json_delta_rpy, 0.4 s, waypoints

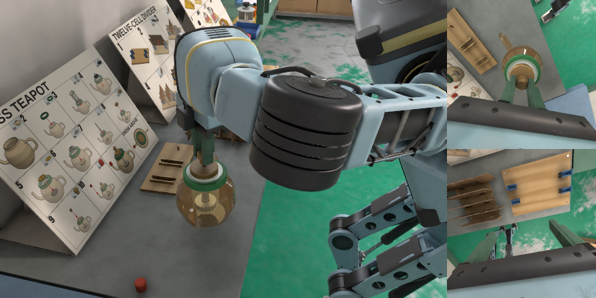R 434 -342 1073, 0 0 -100, 0 -100 0, 110. L 460 248 965, 0 0 -100, -73 68 0, 24. Base. Camera 283 830 1409, 19 -79 -58, -97 -23 0

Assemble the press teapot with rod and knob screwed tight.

{"right": {"position": {"x": 0.2, "y": 0.2, "z": -0.1}}, "left": {"position": {"x": 0.4, "y": 0.2, "z": -2.5}, "rotation": {"roll": 0.0, "pitch": 0.0, "yaw": -49.4}, "grip": 0.00}, "base": {"forward": -0.2, "left": 0.2, "turn_left": 0.0}}
